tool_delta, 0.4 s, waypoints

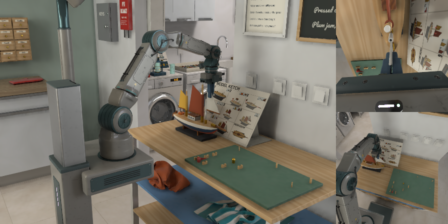R 221 422 1750, 0 100 0, 82 0 57, 2. Camera 671, 0 28 96, 100 0 0

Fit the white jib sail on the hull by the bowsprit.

R500500508500500500498
